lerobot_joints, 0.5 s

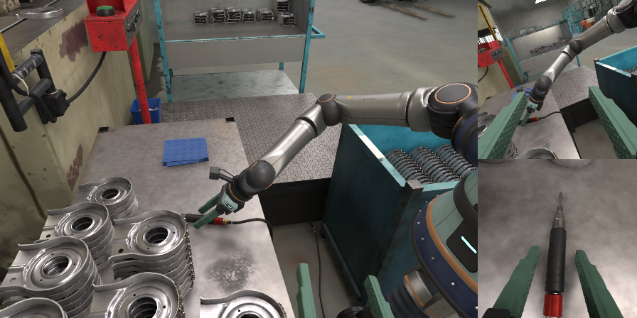R joints 61 51 -81 90 -152 57 76, 601 -336 800, 66 -21 -72, -30 -95 -1, 46. L joints 43 27 -14 90 121 -89 114, 434 85 1087, -20 -98 -7, -96 21 -20, 80. Torso joints 305. Camera 596 308 1456, -13 -80 -59, -99 16 0
{"right_j1.pos": 60.7, "right_j2.pos": 51.4, "right_j3.pos": -80.8, "right_j4.pos": 90.1, "right_j5.pos": -152.0, "right_j6.pos": 57.2, "right_j7.pos": 75.5, "right_grip.pos": 58, "left_j1.pos": 42.9, "left_j2.pos": 26.8, "left_j3.pos": -14.0, "left_j4.pos": 89.9, "left_j5.pos": 121.2, "left_j6.pos": -89.3, "left_j7.pos": 113.8, "left_grip.pos": 100, "t1.pos": 305.5}

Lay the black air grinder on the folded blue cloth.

{"right_j1.pos": 60.7, "right_j2.pos": 51.4, "right_j3.pos": -80.8, "right_j4.pos": 90.0, "right_j5.pos": -152.0, "right_j6.pos": 57.1, "right_j7.pos": 75.5, "right_grip.pos": 0, "left_j1.pos": 42.9, "left_j2.pos": 26.8, "left_j3.pos": -14.0, "left_j4.pos": 89.9, "left_j5.pos": 121.2, "left_j6.pos": -89.4, "left_j7.pos": 113.8, "left_grip.pos": 100, "t1.pos": 305.5}
